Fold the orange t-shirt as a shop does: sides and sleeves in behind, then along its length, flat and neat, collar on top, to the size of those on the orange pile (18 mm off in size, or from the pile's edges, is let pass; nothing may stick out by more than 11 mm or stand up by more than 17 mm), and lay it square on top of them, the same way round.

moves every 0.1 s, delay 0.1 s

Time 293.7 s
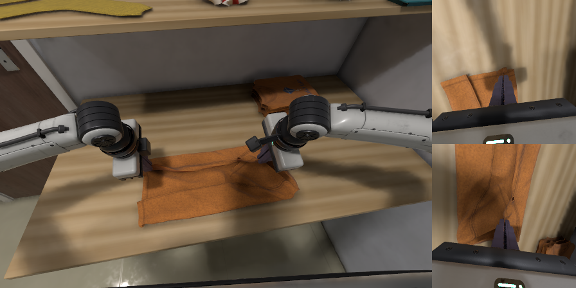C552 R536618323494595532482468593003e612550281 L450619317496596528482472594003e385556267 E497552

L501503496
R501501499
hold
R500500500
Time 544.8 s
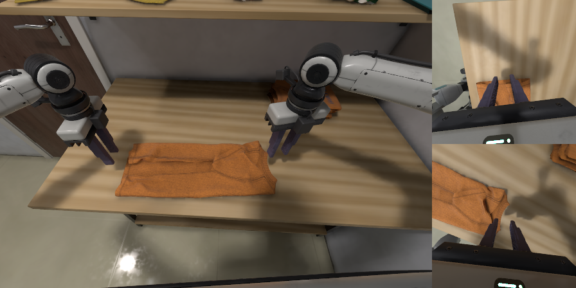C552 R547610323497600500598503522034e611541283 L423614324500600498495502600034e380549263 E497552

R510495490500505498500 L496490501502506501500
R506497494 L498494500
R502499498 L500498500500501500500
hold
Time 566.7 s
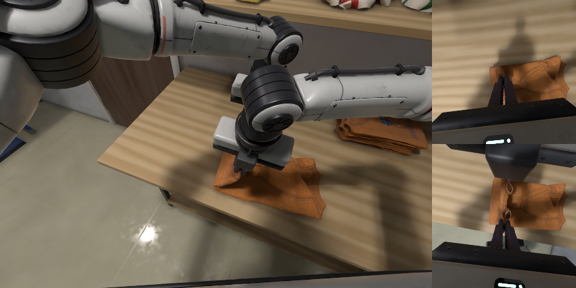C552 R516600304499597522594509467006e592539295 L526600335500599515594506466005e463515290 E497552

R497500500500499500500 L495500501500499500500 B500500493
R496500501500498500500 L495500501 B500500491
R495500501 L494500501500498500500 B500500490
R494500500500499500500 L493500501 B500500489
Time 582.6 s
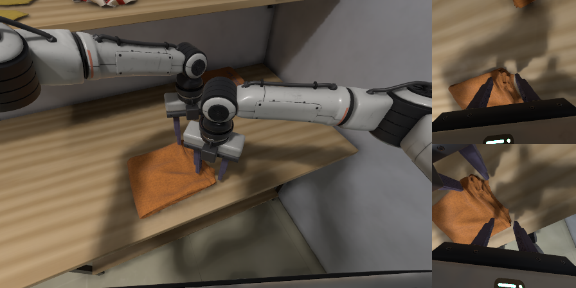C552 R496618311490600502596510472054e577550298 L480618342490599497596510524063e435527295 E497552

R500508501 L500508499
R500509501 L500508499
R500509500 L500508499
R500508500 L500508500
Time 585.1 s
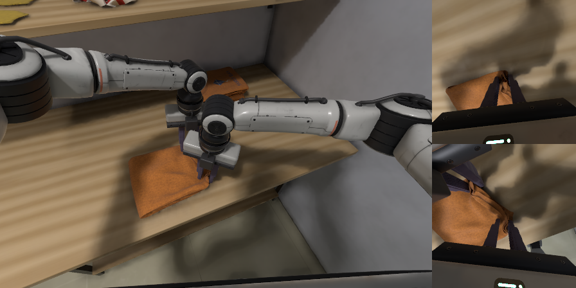C552 R493626312486599504595514474024e577554297 L477626340485599496596515525026e436532295 E497552

R497501501500500503494 L496501500499500503490
R497501501500500503500 L496501499499500503500
R497501501501500503494 L496501499499500504493
R496501501501500504494 L496501499499500504493
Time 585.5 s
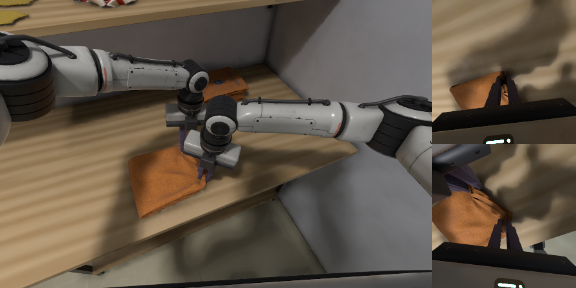C552 R492626313482598505595519474013e578555297 L475626340481598495595520525015e438531295 E497552

R497501500501500504500 L497502499499500503495
R498501500 L497502499500500502495
R499501500500500501500
R499501500 L499502500
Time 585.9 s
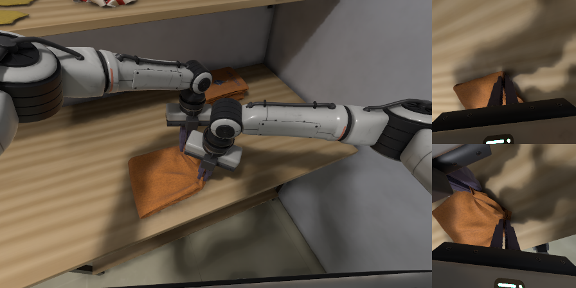C552 R491626313477597506594523474006e580556296 L474626340477597494594524525007e440531295 E497552

hold
hold
hold
R499499500501500499500 L500501499500500499500
R499497500503501499500 L500500499500501498500
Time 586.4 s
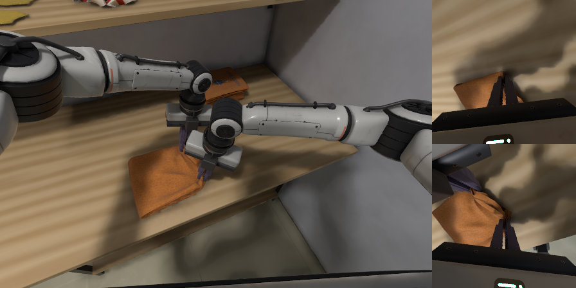C552 R491626313477597506594524474006e580556296 L474626340476597494594524525007e440531295 E497552

R499495500504500498500 L499498499501501497500
R500493500504500497500 L500496499502500496500
R499492500504500496500 L500494500503500496500
R499492500505500496500 L500493500503500496500
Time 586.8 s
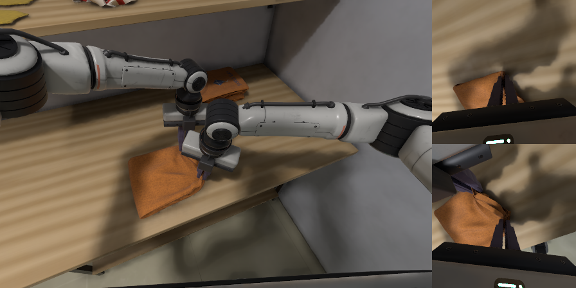C552 R490624313481597512594522475006e579555297 L474624339481598497595519525007e436529295 E497552

R500492500505500496500 L499493500503500496500
R499492500505499496500 L500493500503500496500
R499493500504499496500 L500493499502500496500
R500493500504500497500e492489504 L500494500502500497500
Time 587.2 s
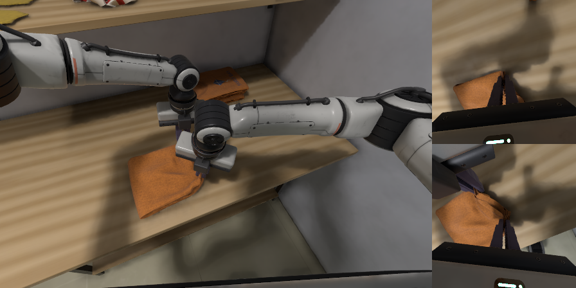C552 R490620313487597519596518477006e575552298 L473621339487599502596512526007e430526294 E497552

R500494500503500497500e493491503 L500494500502500497500e493493498
R500495499502500497500 L500495500
hold
R500500500501499500500 L500500500500500499500
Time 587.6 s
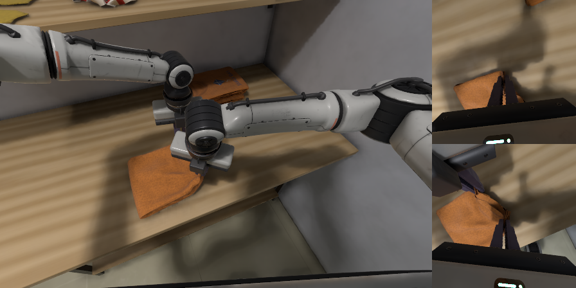C552 R490618313491597523596515478006e572548300 L473619339490599504596508526007e426523293 E497552

hold
R500500500500500500500
hold
hold
R499498499502500500500 L500497500501499500500
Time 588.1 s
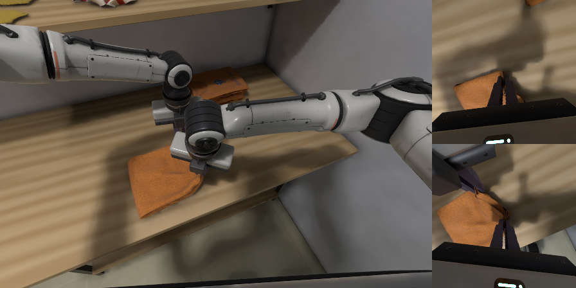C552 R490618313491597524597515479006e572548300 L473619339491600504596508526007e426523293 E497552

R499495499504499499500 L500495500502499500500
R500493499505498499500 L500494500503500499500
R500493499506498499500 L500494500503500499500
R500493500507498498500 L501493500502499499500
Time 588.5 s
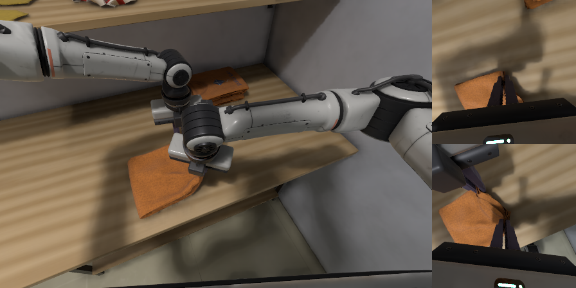C552 R490616312491596528597515481006e571547300 L473617339491599507596506527007e424521292 E497552

R500492500507497498500 L501493499502499498500
R500491499507497498500 L500492500503499498500
R499490499508497497500 L501492500503499498500
R500490499508496496500 L502491500503499497500
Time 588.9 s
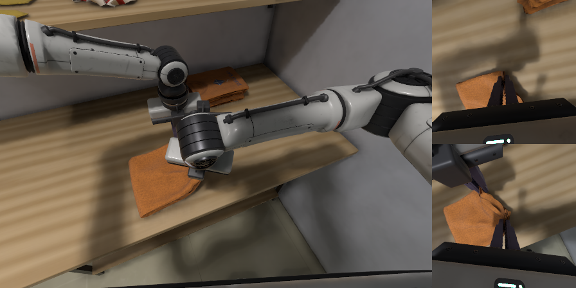C552 R490612312492592538598514486006e569545300 L473614339493599511596503528007e421519291 E497552

R500489500508495496500 L501490500503499497500
R500488500508495496500 L501490500504499496500
R500488499508495496500 L502490500504498496500
R500489499508494495500 L502489500504498496500e493490495
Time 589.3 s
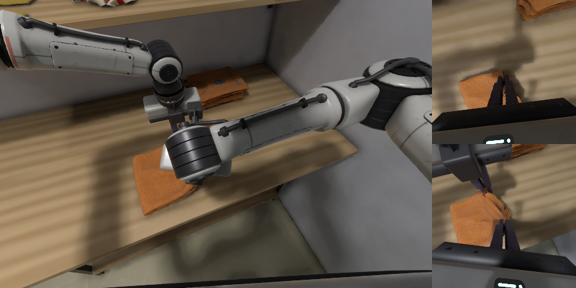C552 R490607312494587549599510495006e565541301 L474610339498599516595497530007e417516289 E497552

R501488500508494494500 L502488500504498496500
R501487500508494494500e490485501 L502488500503498495500
R500487499508493493500 L502488500503498495500
R501487500507493493500 L502488501503498496500
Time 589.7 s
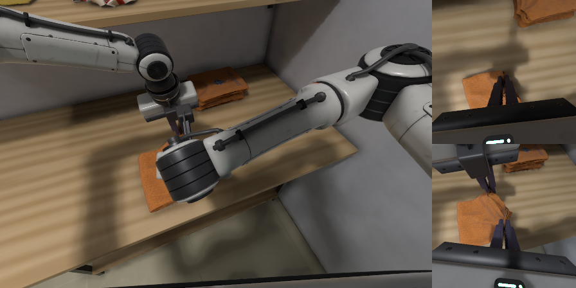C552 R490602312496581559600502504006e561536302 L475605339504598521594489533007e413512287 E497552

R502487500506494493500 L503487501503498496500
R503488501506494492500 L504488501503497496500
R503489501505494492500 L504488501502497496500
R503488501505494492500 L504488502502498497500
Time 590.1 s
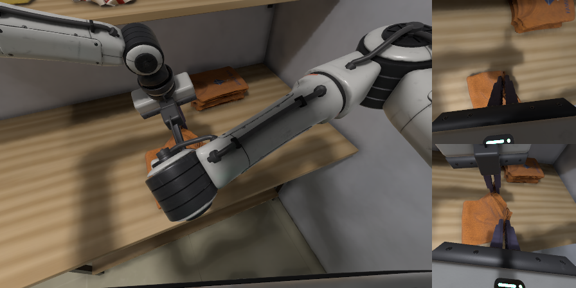C552 R491596312498575566598490514006e557531301 L476599339508596526592482535007e410510285 E497552

R503489500505494492500e492479498 L504489502502498497500
R503489500504494493500e492472496 L504490501502497497500
R503490501503495493500e494478496 L504490501501497497500
R503491501503496493500 L504491501501498497500
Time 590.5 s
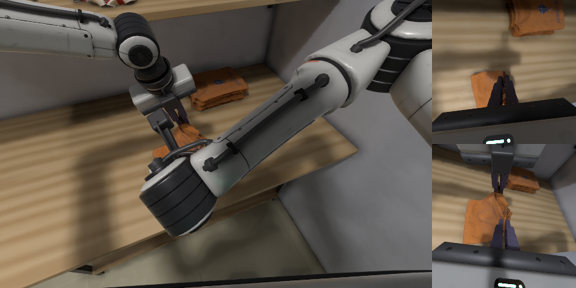C552 R492592312500570571595477522006e554522300 L478595340512595529590477538007e409508283 E497552

R503492501502496493500 L503491502501499498500
R502492501502496494500e496488497 L503492501501499498500
R502494500502497495500e494486496 L503494501501498498500
R501497500e496491497 L501497500
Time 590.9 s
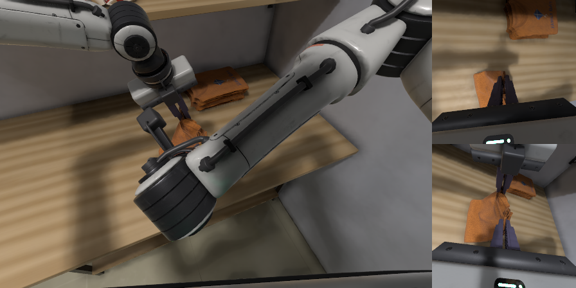C552 R493588312502567574591467527006e552517299 L479591341514594531588474540007e408507283 E497552

L500499500
hold
hold
R500499500
hold
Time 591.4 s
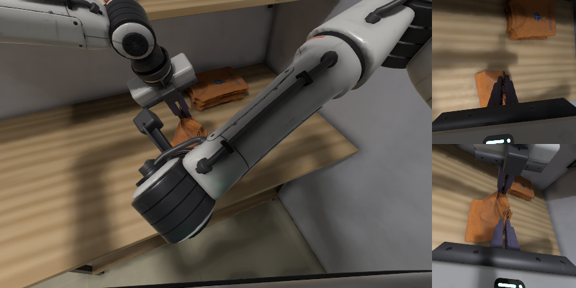C552 R494587312503566575589465528006e551514298 L480590341515594532587473541007e408507282 E497552

hold
R501498501501499498500 L501499500500500499500
R503496501502499496500 L502496501500499498500
R503495501502498495500 L503494502501499497500
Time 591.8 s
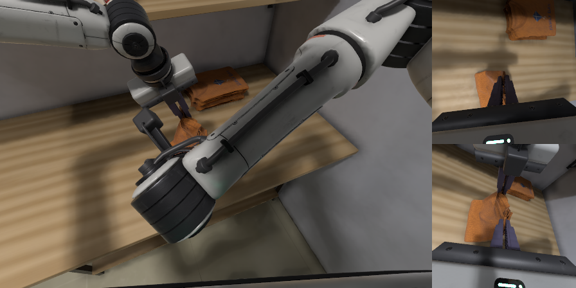C552 R494586313503566575589464528006e551514298 L480590341515594532587472541007e408507282 E497552

R503495501502498495500e496487496 L504494502501498496500
R504494502502498494500e494483494 L505494502502498496500
R504493503502498493500e493483493 L505493503502498495500
R505492504503498492500e494486494 L505492504502498495500
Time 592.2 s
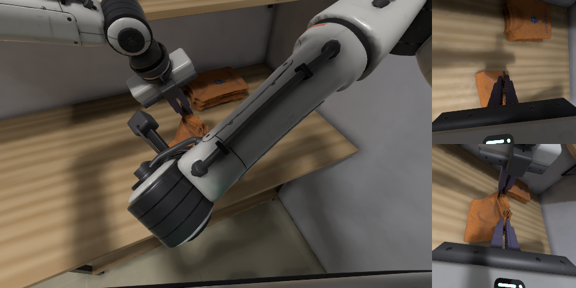C552 R495584313506563577585456529006e549509296 L482587342519592533585468542007e406507282 E497552

R505492504503498492500e494490495 L505492504502498494500
R505492504503498491500e492487493 L505491505503498493500
R506491505503498491500e490481489 L506491505504498492500
R507491506503498490500e491482489 L507491505504498492500
